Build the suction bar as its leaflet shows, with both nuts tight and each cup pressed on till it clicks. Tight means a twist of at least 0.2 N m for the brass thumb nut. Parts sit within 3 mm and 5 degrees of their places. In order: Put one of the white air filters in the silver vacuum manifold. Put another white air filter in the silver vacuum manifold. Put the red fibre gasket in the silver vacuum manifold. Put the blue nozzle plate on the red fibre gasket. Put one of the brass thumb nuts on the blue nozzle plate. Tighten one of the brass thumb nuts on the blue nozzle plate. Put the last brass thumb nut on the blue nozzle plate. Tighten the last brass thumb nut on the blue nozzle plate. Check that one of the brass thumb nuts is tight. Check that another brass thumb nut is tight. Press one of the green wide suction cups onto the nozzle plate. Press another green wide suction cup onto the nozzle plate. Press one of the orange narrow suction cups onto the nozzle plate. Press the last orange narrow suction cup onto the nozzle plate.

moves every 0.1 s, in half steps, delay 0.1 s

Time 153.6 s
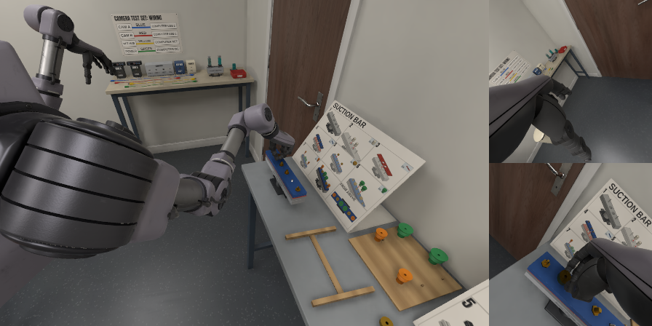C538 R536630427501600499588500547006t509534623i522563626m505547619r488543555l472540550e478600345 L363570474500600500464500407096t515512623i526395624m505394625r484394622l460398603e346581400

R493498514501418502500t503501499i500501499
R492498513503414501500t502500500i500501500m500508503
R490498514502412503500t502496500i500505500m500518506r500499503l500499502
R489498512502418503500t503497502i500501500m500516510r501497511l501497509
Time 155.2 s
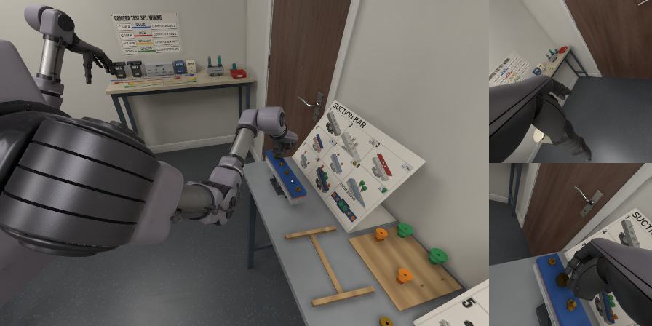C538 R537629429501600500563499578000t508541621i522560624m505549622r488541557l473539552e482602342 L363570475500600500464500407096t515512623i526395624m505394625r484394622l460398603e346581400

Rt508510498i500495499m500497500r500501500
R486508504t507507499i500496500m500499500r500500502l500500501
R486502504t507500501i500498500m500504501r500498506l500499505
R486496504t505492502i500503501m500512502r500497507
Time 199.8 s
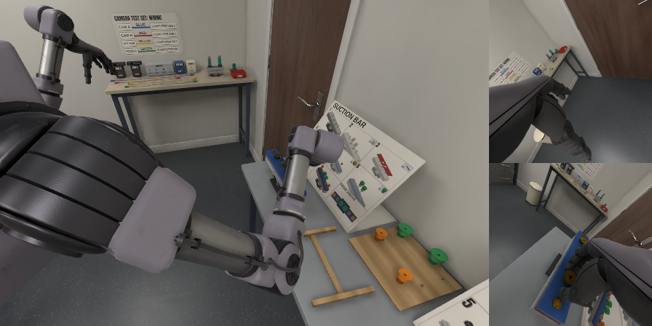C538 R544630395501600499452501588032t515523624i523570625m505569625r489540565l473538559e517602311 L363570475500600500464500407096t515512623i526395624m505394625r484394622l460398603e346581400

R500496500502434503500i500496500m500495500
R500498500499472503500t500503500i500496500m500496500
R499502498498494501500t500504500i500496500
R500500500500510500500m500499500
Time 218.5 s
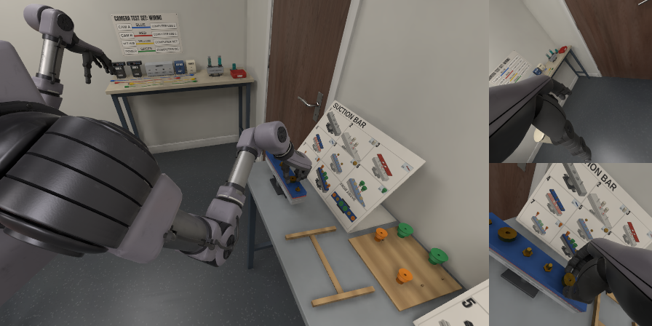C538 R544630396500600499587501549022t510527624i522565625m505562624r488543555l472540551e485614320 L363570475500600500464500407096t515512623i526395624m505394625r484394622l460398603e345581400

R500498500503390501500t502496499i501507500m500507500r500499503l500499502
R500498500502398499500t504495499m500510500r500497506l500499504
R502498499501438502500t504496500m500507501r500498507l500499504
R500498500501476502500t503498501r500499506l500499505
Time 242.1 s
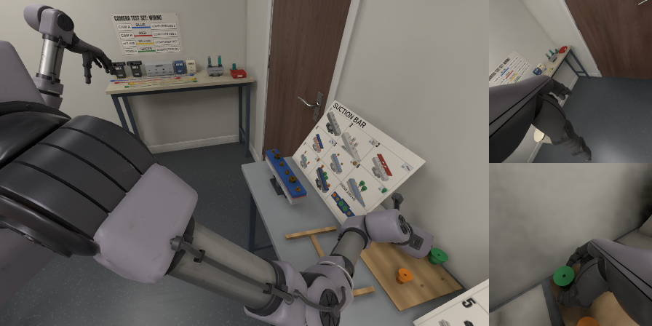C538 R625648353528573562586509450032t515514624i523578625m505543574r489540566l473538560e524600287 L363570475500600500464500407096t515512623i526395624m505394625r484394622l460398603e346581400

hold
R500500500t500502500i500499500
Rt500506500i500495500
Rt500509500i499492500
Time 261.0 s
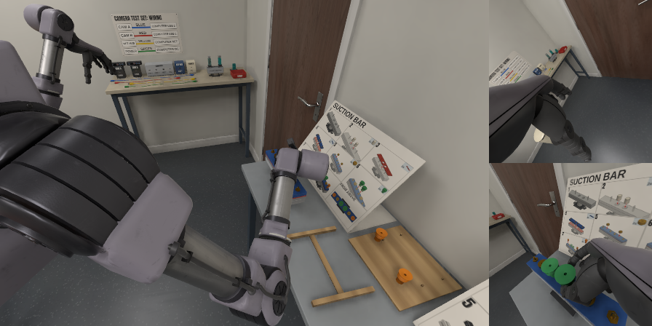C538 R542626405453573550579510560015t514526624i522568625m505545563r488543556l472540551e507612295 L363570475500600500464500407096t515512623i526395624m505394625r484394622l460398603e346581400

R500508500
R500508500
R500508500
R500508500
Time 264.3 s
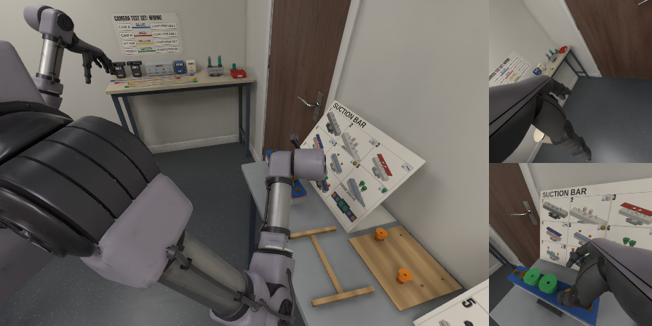C538 R550619393473576559594509532029t515516624i523576625m505544574r489540566l473538559e509611284 L363570475500600500464500407096t515512623i526395624m505394625r484394622l460398603e345581400

R531504443496536498500t500501500i500499500
R538508441493534497500t500508499i499492499m500500499r500500499l500500499
R540510442493534497500t500499500i500499500m500499500r500501500l500500499
R543514438496534498500t500499500i500501500m500500501r500500501l500500501
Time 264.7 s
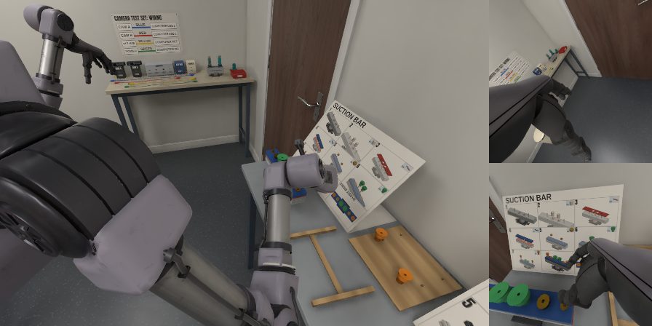C538 R558620380491578562600507506022t515521624i523571625m505544574r489540565l473538559e511609275 L363570475500600500464500407096t515512623i526395624m505394625r484394622l460398603e345581400

R544518437496534498500m500500501r500500501l500500501
R549522433494536499500
R551522437496534501500
R554524433494536502500
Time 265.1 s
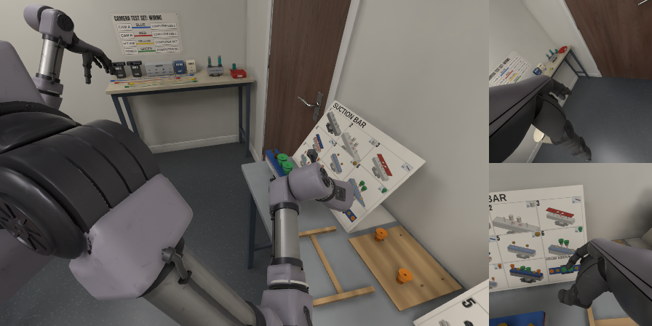C538 R569624366507580560598506479026t515518624i523574625m505544574r489540566l473538560e516602265 L363570475500600500464500407096t515512623i526395624m505394625r484394622l460398603e345581400

R554524430494536502500
R555524427496534501500
R557524423497534502500
R556522422495536503500
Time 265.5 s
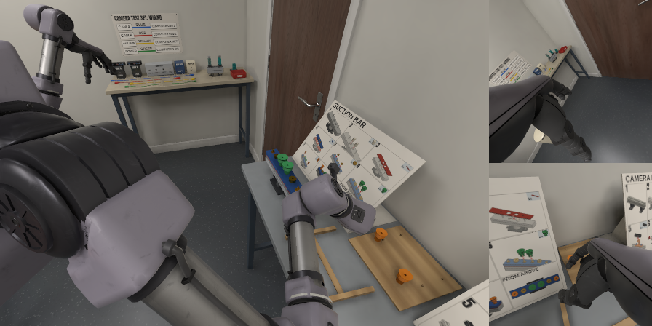C538 R582629351521582553589506455026t515518624i523574625m505544574r489540566l473538560e523593258 L363570475500600500464500407096t515512623i526395624m505394625r484394622l460398603e345581400

R554520423495536503500
R548520427495534503500
R545520424496534505500
R539516428498534504500
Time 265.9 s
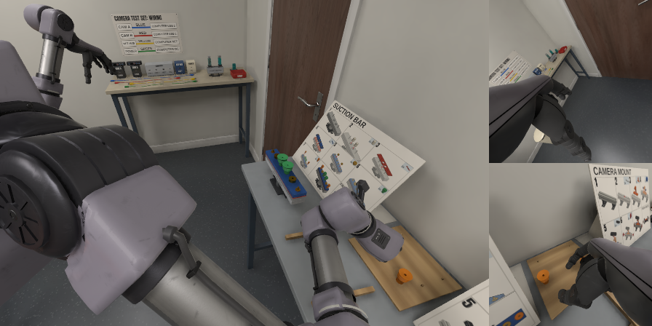C538 R594634333532584544573507433026t515518624i523574625m505544574r489540566l473538560e530582253 L363570475500600500464500407096t515512623i526395624m505394625r484394622l460398603e345581400

R532514433497536502500
R523516441496536505500
R515514454496532505500
R507508471497524502500
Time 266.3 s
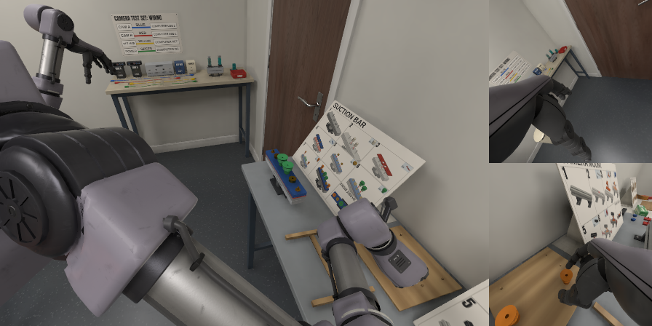C538 R600637319539586533553508416026t515518624i523574625m505544574r489540566l473538560e531580253 L363570475500600500464500407096t515512623i526395624m505394625r484394622l460398603e345581400

R501506490
R499502498
hold
hold
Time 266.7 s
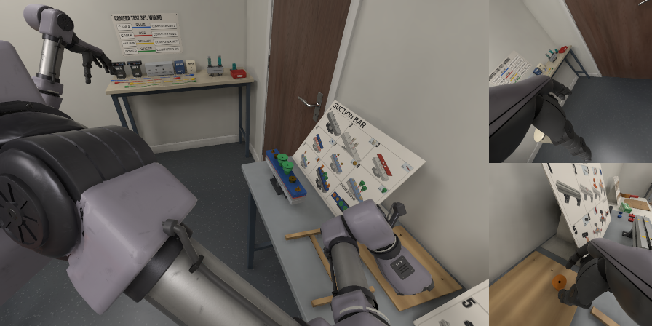C538 R601638316541586529546507412026t515518624i523574625m505544574r489540566l473538560e531582254 L363570475500600500464500407096t515512623i526395624m505394625r484394622l460398603e346581400

R504510502
R509524506
R510532508
R510532508
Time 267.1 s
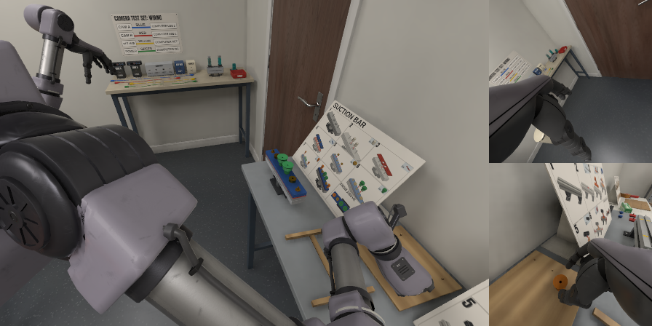C538 R602642317541587529546507412026t515518624i523574625m505544574r489540566l473538560e527588258 L363570475500600500464500407096t515512623i526395624m505394625r484394622l460398603e346581400

R509530506
R506524506
R504514502
hold
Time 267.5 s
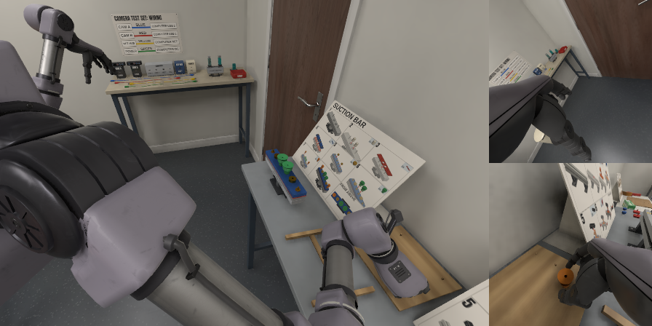C538 R604648318541587529546507412026t515518624i523574625m505544574r489540566l473538560e524594262 L363570475500600500464500407096t515512623i526395624m505394625r484394622l460398603e346581400

R500502500
Rt500501500
Rt500504500i500496500
Rt500508500i499493500
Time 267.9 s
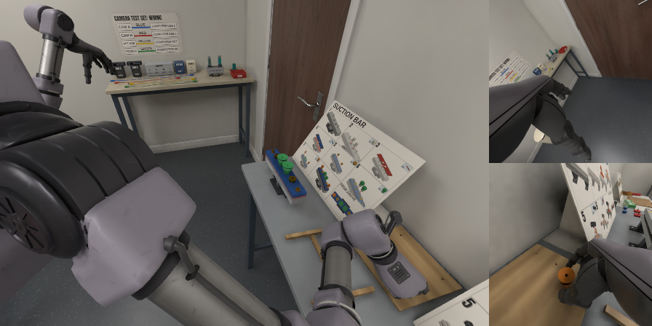C538 R604648318541587529546507412025t515519624i523574625m505544574r489540566l473538560e524595262 L363570475500600500464500407096t515512623i526395624m505394625r484394622l460398603e346581400

Rt500510500i499490500
Rt500510500i499490500
Rt501500500i500498500
Rt501507498i500492497m500500498r500500498l500500499
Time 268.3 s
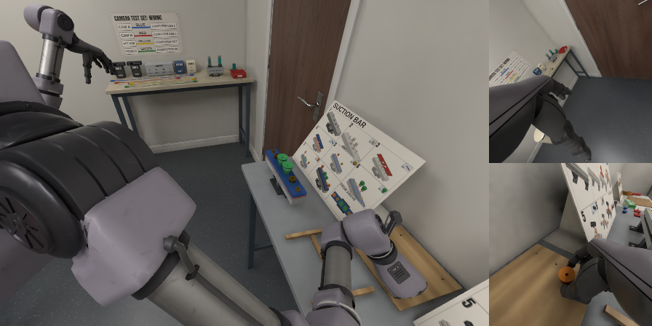C538 R604648318541587529546507412011t515528624i522565626m505544574r489540566l473538560e524595262 L363570475500600500464500407096t515512623i526395624m505394625r484394622l460398603e346581400

Rt502516495i499484494m500500497r500500497l500500497
Rt502522493i499480492m500500497r500500497
Rm500500497r500500497l500500497
Rt503521493i498480492m500500497r500500497l500500498
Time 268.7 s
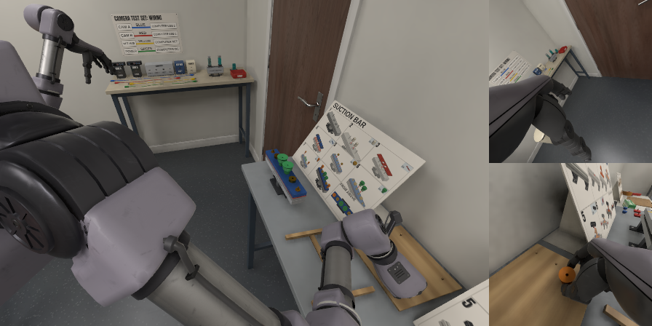C538 R604648318541587529546507412009t514529623i522563625m505544571r489540563l473538557e524595262 L363570475500600500464500407096t515512623i526395624m505394625r484394622l460398603e346581400

Rt504521493m500500497r500500497l500500498
Rm500500497r500500497l500500498
Rm500500497r500501497l500501498
R500490500
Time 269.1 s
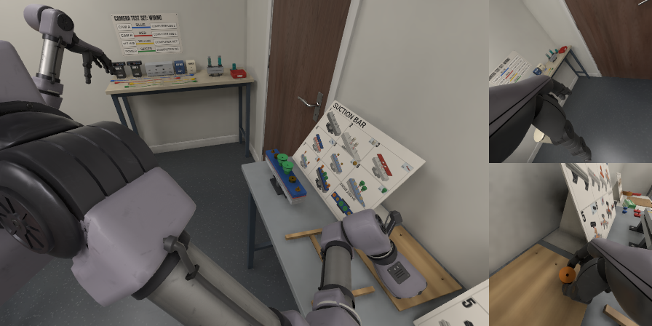C538 R604648318541587529546507412008t513530623i522563625m505544567r489540559l473538554e524595262 L363570475500600500464500407096t515512623i526395624m505394625r484394622l460398603e346581400

R500480500t505520493i498479492m500500497r500501498l500501498
R496468508500494500500
R485458520500486500500
R467456537500480500500m500501498r500501499l500501499
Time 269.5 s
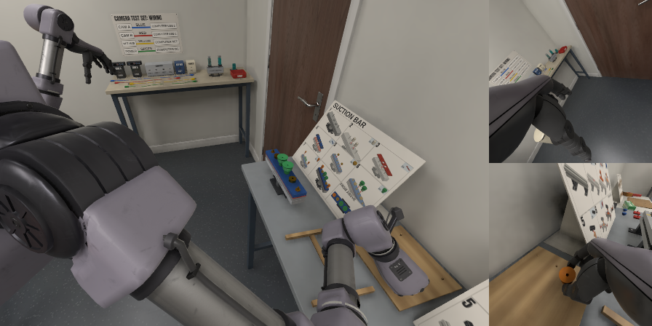C538 R603643320540586530549507413008t513530623i522563625m505544564r488541557l473539552e527589258 L363570475500600500464500407096t515512623i526395624m505394625r484394622l460398603e346581400

R450456555500480500500
R442460568502480499500
R435464575502480499500t506520493r500501500
R435470575500482500500
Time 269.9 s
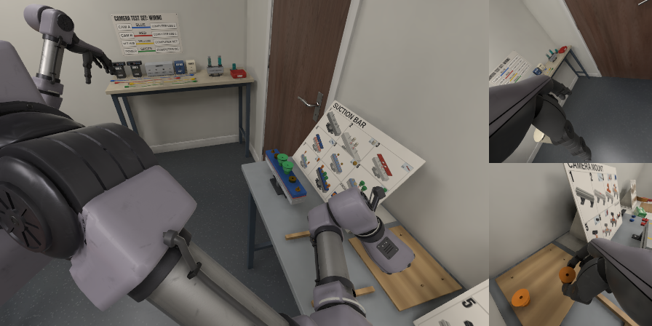C538 R592633332536586536562507422009t513530623i522563625m505545563r488542556l472540551e524594261 L363570475500600500465500407096t515512623i526395624m505394625r484394622l460398603e346581400

R435472575502482499500
R434474578502480499500
R432476579500480500500
R434476578500482500500
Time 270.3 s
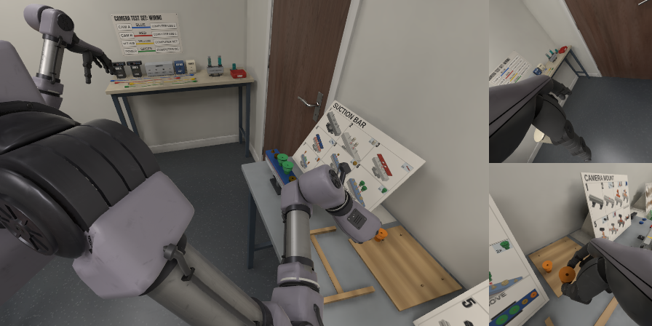C538 R577627349531586541573507432009t514530623i522563625m505545562r488543556l472540551e511609276 L363570475500600500464500407096t515512623i526395624m505394625r484394622l460398603e346581400

R434476578500480500500
R433478576500478500500
R431478577498478501500
R434484578498478501500
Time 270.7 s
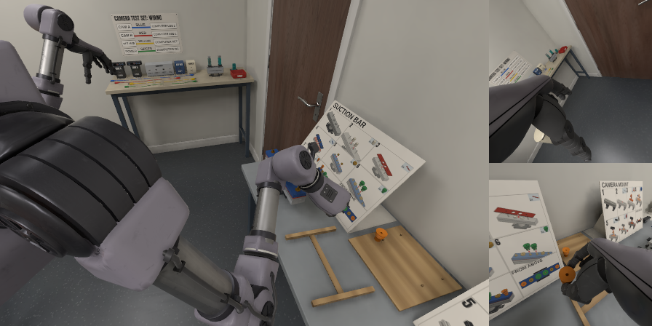C538 R562622366524586545582507444009t514530623i522563625m505545562r488543556l472540551e495617296 L363570475500600500464500407096t515512623i526395624m505394625r484394622l460398603e346581400

R439492574501478502500
R446502560501480502500
R457510548500486500500
R477512527500494500500
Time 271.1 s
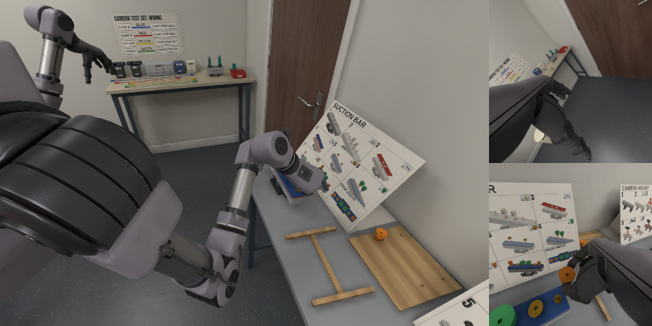C538 R548621381516587547590507457009t514530623i522563625m505545562r488543556l472540551e481619309 L363570475500600500464500407096t515512623i526395624m505394625r484394622l460398603e346581400

R492506510
R500500500
hold
hold
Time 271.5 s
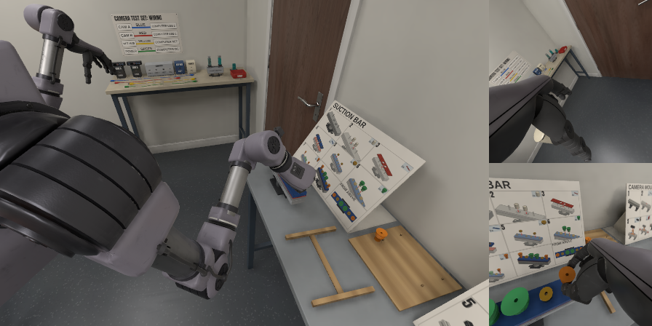C538 R546622383515587548591507458009t514530623i522563625m505545562r488543556l472540551e479619310 L363570475500600500464500407096t515512623i526395624m505394625r484394622l460398603e346581400

R500502500
R500506500
R499508503
R499508503
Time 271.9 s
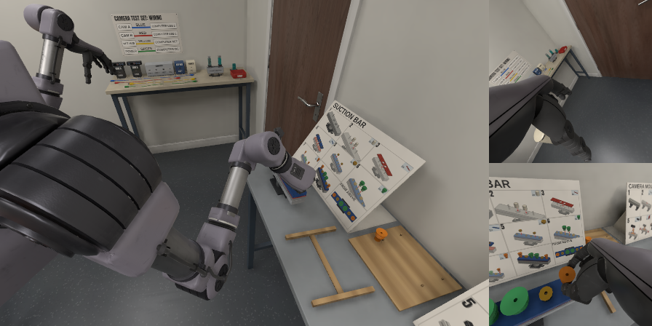C538 R546623383515587548591507458009t514530623i522563625m505545562r488543556l472540551e479619309 L363570475500600500464500407096t515512623i526395624m505394625r484394622l460398603e346581400

R500508500
R500508500497500499500
R500506500
R500506500
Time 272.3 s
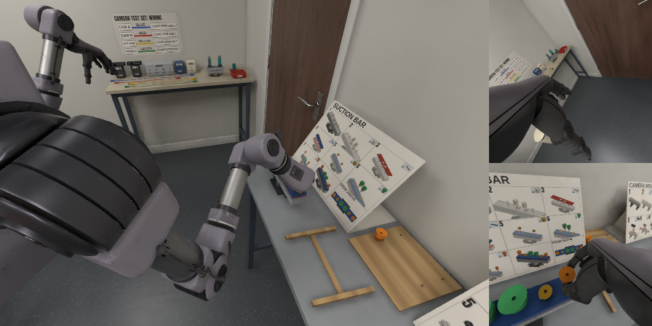C538 R546624383515587547591506458009t514530623i522563625m505545562r488543556l472540551e478619309 L363570475500600500464500407096t515512623i526395624m505394625r484394622l460398603e346581400

R500506500
R500506500
R500506500
R500508500
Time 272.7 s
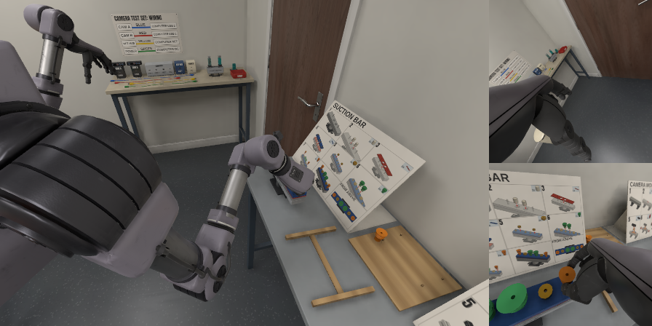C538 R546626383515587547591506458009t514530623i522563625m505545562r488543556l472540551e478619309 L363570475500600500464500407096t515512623i526395624m505394625r484394622l460398603e346581400

R500508500
R500508500
R500508500
R500508500
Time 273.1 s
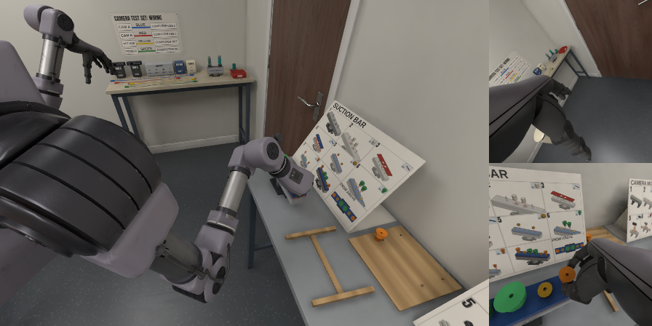C538 R546627383515587547591507458009t514530623i522563625m505545562r488543556l472540551e478620308 L363570475500600500464500407096t515512623i526395624m505394625r484394622l460398603e346581400

R500506500
R499508498
R500500500
hold
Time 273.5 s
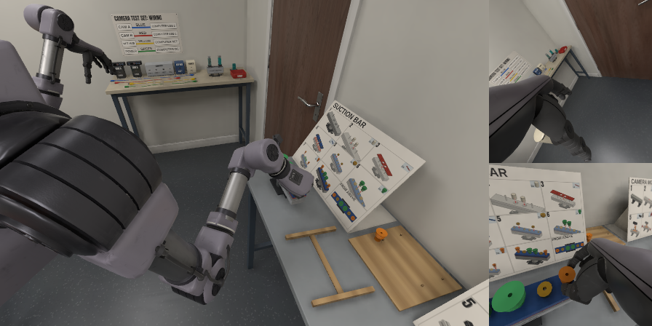C538 R546628383516587547591506458009t515530623i522562625m505545562r488543556l472540551e478620308 L363570475500600500464500407096t515512623i526395624m505394625r484394622l460398603e346581400

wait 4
Rt504514496i499486495
Rt501503499i500497499
Rt500499500i500501500
hold
hold
Rt500499500i500501500
Rt500497500i500503500
Rt501492500i501508500m500499504r500498504l500499503
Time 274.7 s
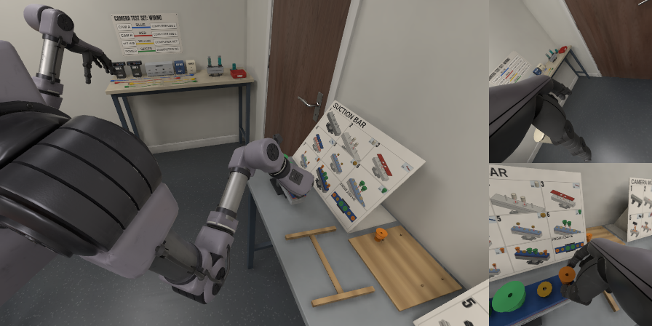C538 R546628383515587547591506458014t514526624i522566625m505545562r488543556l472540551e478620308 L363570475500600500464500407096t515512623i526395624m505394625r484394622l460398603e346581400

Rt501491500i501509500m500499506r500499505l500499504
Rt501494500m500500506r500499505l500499505
Rt500498501m500500506r500499505l500499505
Rm500500506r500499504
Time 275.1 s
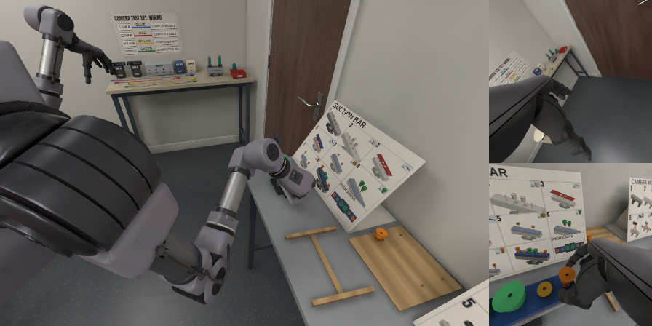C538 R546628383515587547591506458026t515518624i523575625m505544570r489541562l473538557e478620308 L363570475500600500464500407096t515512623i526395624m505394625r484394622l460398603e346581400

R499496498r500499503l500499502
R497482492r500499502l500500501
R498468487l500500501
R505460475503500498500
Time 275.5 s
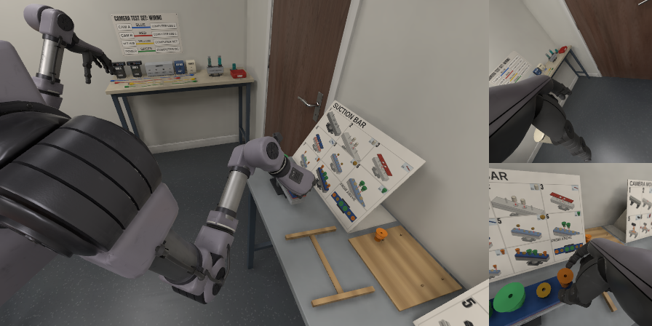C538 R546624382515587547591506458026t515519625i523575625m505544574r489540566l473538559e478620308 L363570475500600500464500407096t515512623i526395624m505394625r484394622l460398603e346581400

R517458464505500497500
R536466447504502495500
R557478438503504493500
R571496433504504492500
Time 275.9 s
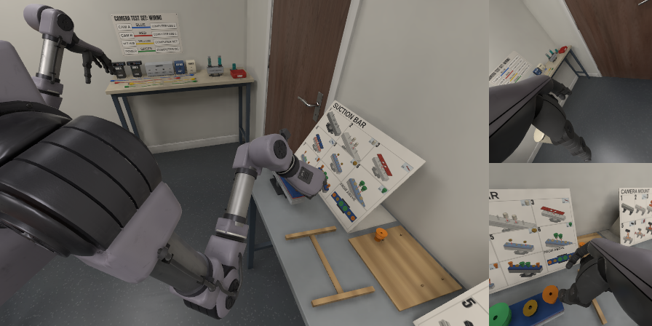C538 R554617371520585549590504457026t515519625i523575625m505544574r489540566l473538559e490619296 L363570475500600500464500407096t515512623i526395624m505394625r484394622l460398603e345581400

R576514434506504494500
R579526438506502494500
R579534442507500496500
R579540445508500497500
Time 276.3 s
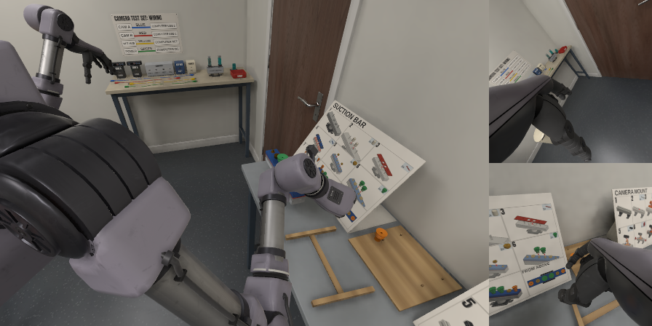C538 R571622358524582553590502456026t515519625i523575625m505544574r489540566l473538559e512607269 L363570475500600500464500407096t515512623i526395624m505394625r484394622l460398603e345581400

R578542448510498501500
R582546450511496502500
R584546453511496502500
R580546461512496504500
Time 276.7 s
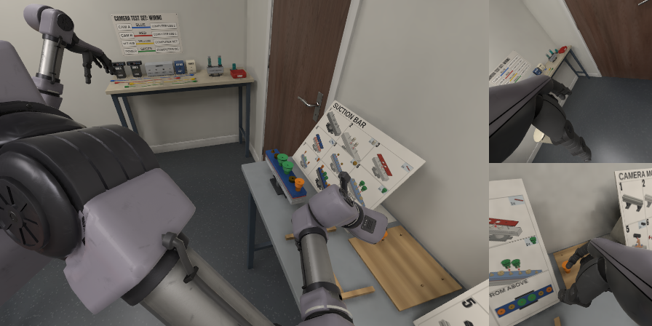C538 R589631348522577559591507458026t515519625i523575625m505544574r489540566l473538559e527586253 L363570475500600500464500407096t515512623i526395624m505394625r484394622l460398603e345581400

R575544469512496504500
R561536483508498502500
R544528497506500498500
R519516504
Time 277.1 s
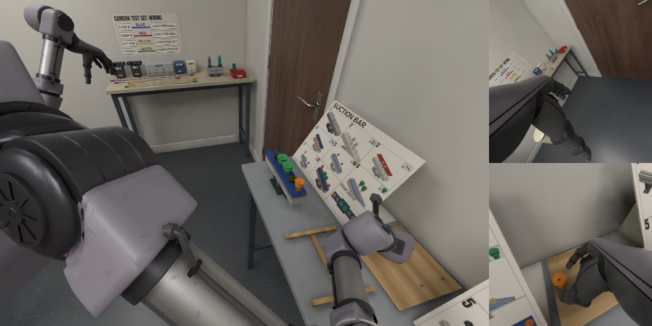C538 R603639344519573565591511460026t515519625i523575625m505544574r489540566l473538559e528586254 L363570475500600500464500407096t515512623i526395624m505394625r484394622l460398603e346581400

hold
R502502499
R500502500500500500500
hold
